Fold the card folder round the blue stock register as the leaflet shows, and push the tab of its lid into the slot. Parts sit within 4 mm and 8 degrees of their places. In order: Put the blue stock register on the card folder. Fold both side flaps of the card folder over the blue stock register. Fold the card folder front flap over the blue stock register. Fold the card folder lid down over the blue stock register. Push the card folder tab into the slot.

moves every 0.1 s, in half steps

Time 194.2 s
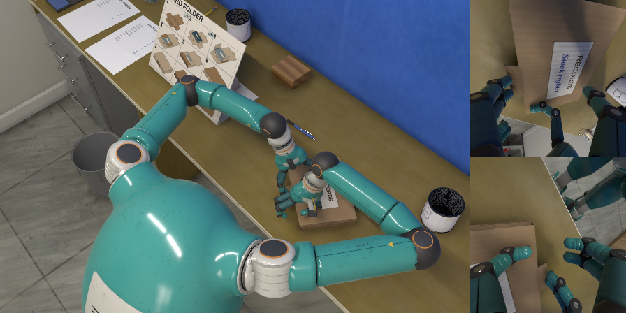C553 R523815431467594496407467487045t500468631i512530631m488530631e587759373 L534810452538589474593464513111t500565646i512437647m488436646e452765511

Rt500499501 Li500498500
R500498500 L502504502
R500498500t500502499 L504502501
Rt500502498 L504502501i500498500
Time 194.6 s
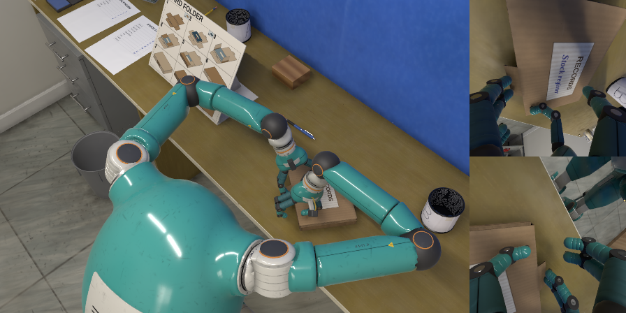C553 R523814431466594495407466488046t500467632i512530631m488530631e587759373 L534811452538589474593465513111t500565646i512436647m488436646e452765511

Rt500502498 L504502501500500498500
L504500501
L504500501
hold
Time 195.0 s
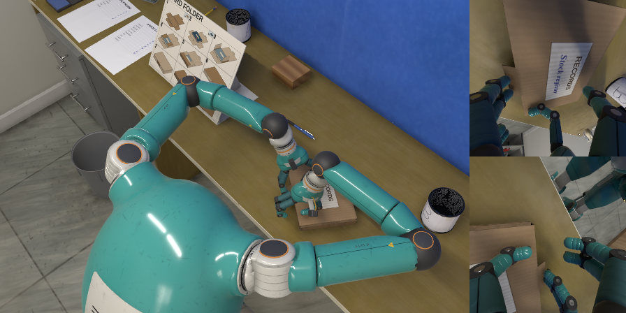C553 R523814431466594495407466488044t500469630i512530631m488530631e587758373 L535810452538589474593464513112t500565646i512434646m488436646e453766511

L504502501i500501501
L506500501i500502501
Li500503501
Li500504501
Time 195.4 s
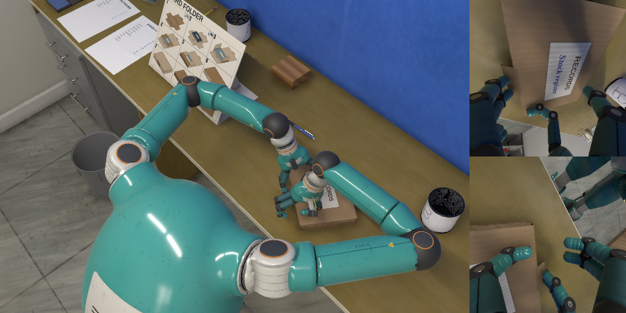C553 R523814431466594495407466488044t500469630i512530631m488530631e587758373 L536810452538589474593464513113t500565646i512433646m488436646e453765510

Li500505501
hold
Li500505501
Li500506501
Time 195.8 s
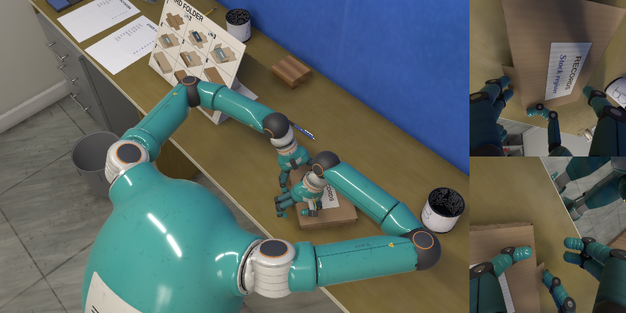C553 R523814431466594495407466488044t500469630i512530631m488530631e587758373 L536810452538589474592464513113t500565646i512434646m488436646e453765510

hold
hold
Li500505501
hold
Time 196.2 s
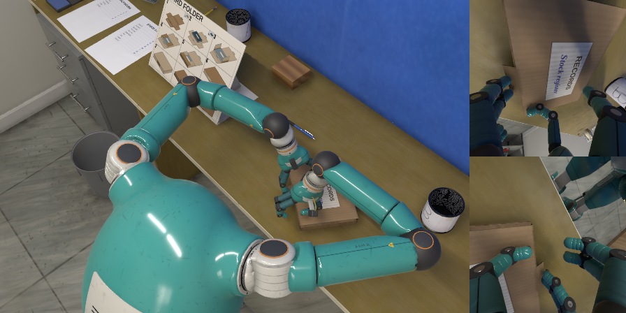C553 R523814431466594495407466488044t500469630i512530631m488530631e587758373 L536810452538589474592464513112t500565646i512436646m488436646e453765510

L504502501
Li500505501
L504502501
L504500499
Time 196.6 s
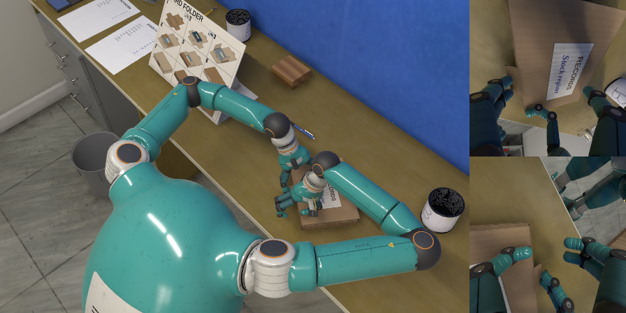C553 R523814431466594495407466488044t500469630i512530631m488530631e587758373 L536810452538589474592464513111t500565646i512438647m488436646e453766510

L504500499
L504500499i500502500
L504500499
hold
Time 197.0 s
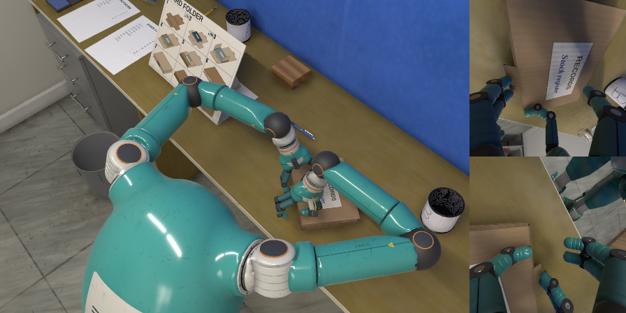C553 R523814431466594495407466488044t500469630i512530631m488530631e587758373 L537810452538589474592464513111t500565646i512437646m488436646e454765510

hold
hold
R500502500 Li500502501
R500504500
R500504500
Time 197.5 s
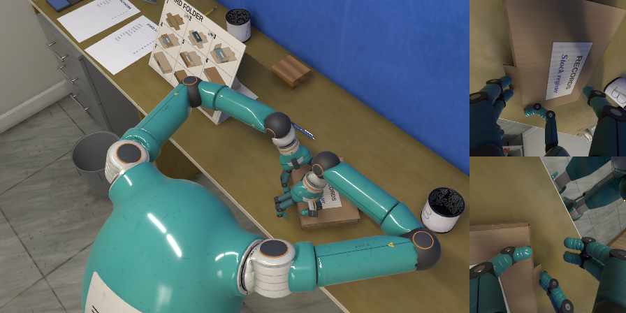C553 R523814431466594495407466488044t500469630i512530631m488530631e587759373 L537810452538589474592464513111t500565646i512436646m488436646e454765510

R500504500
L502504502
R500504498
Li500503501
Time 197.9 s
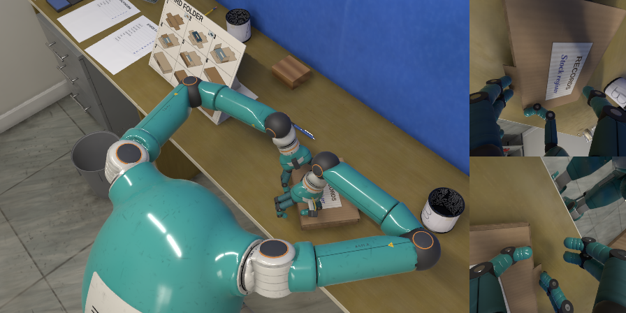C553 R523815431467594496407466488044t500469629i512530631m488530631e587759373 L537810452538589474592464513111t500565646i512436646m488436646e454765510

L502504502
L504506501
hold
hold
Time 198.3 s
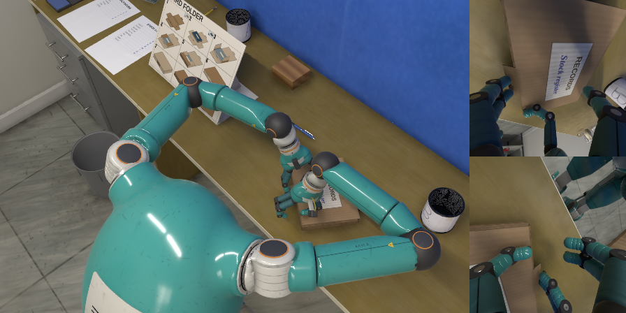C553 R523815431467594496407466488043t500469629i512530631m488530631e587759373 L537810452538589474593465513112t500565646i512436646m488436646e454766510

R500504500 L504504501
hold
L502504502i500504502
hold
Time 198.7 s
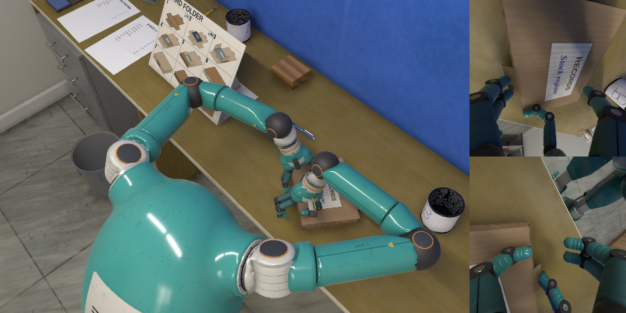C553 R523815431467594496407466488043t500469629i512530631m488530631e587759373 L538811452538589474593465513112t500565646i512435646m488436646e454766510

Li500505502
hold
Rt500499501
Li500506501
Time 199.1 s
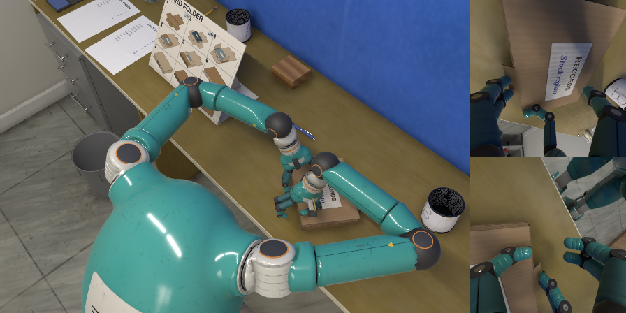C553 R523815431467594496407466488043t500470629i512530631m488530631e587759373 L538811452538589474593465513112t500565646i512435647m488436646e454766510

L504506501
R500506500 L506506501
hold
R502506502 L506504501
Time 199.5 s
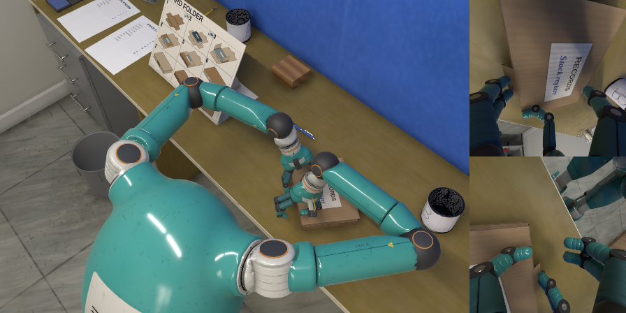C553 R523815431467594496406467488043t500470630i512530631m488530631e587759373 L538811452537589474593465513112t500565646i512434646m488436646e455766509

Rt500498500 Li500507502
L506504501i500508502
L506504501
Rt500497501 L506504501i500509502
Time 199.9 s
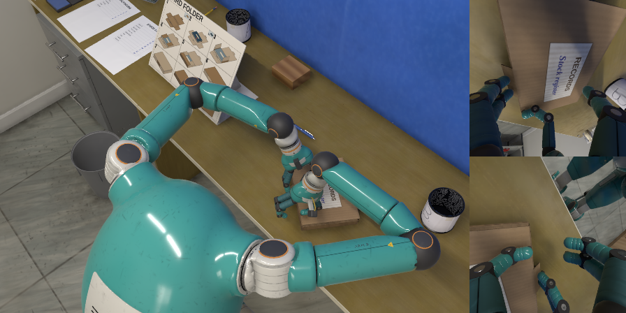C553 R523815431467594496406467488043t500470629i512530631m488530631e587759373 L538811452537589474593465513113t500565646i512434646m488436646e455766509

Li500510502
R502506500
Li500511503
Rt500497501
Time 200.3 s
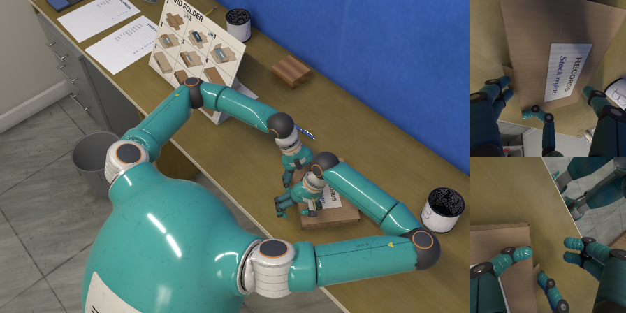C553 R523815431467594496406467488043t500470629i512530631m488530631e587759373 L538811452537589474593465513112t500565646i512435646m488436646e455766509

Li500511503
L506504501
hold
R500508500t500497502 L508506500i500511502
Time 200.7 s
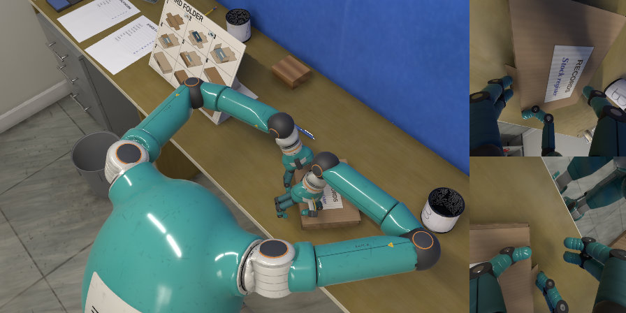C553 R524815431467594496406467488044t500468629i512530631m488530631e587759373 L539811452537589474593465513111t500565646i512438647m488436646e455766509

L506506501
L506506501
Rt500499501
L508504500i500508502
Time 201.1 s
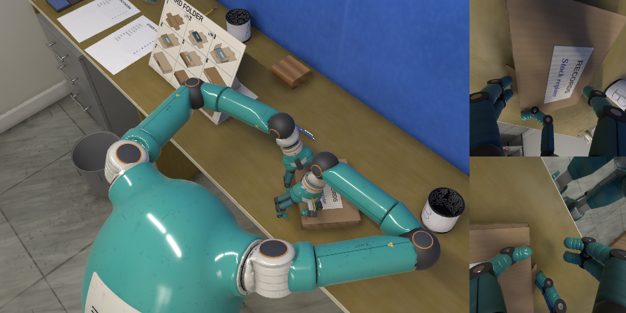C553 R523815431468595496406467488044t500468630i512530631m488530631e587759373 L539812452537589474593465513111t500565646i512437647m488436646e455766509

L508506500
Li500508502
Li500508502
R500508500
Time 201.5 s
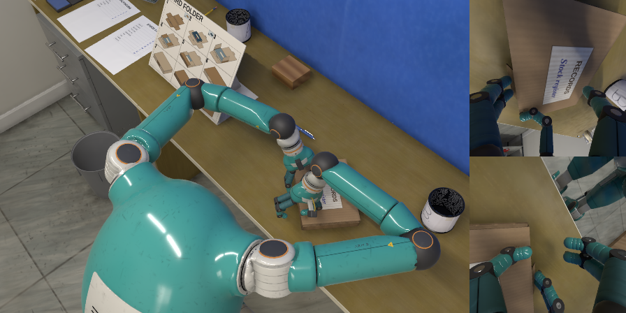C553 R523815431468595496406467488044t500469630i512530631m488530631e587759373 L540812453537589474593465513111t500565646i512436647m488436646e456766509

hold
hold
hold
hold
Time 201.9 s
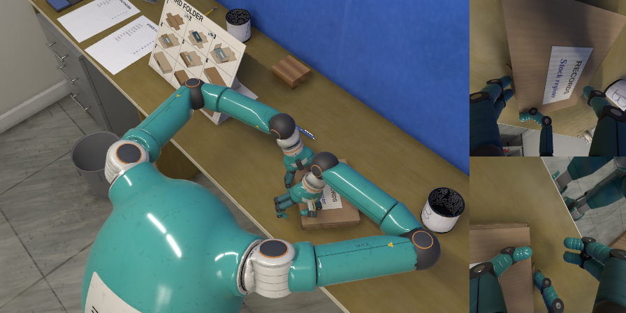C553 R523815431467594496406467488044t500469630i512530631m488530631e587759373 L540812453538589474593465513111t500565646i512436647m488436646e456766509

hold
hold
R500510500 L504502499500502498500
Li500508502
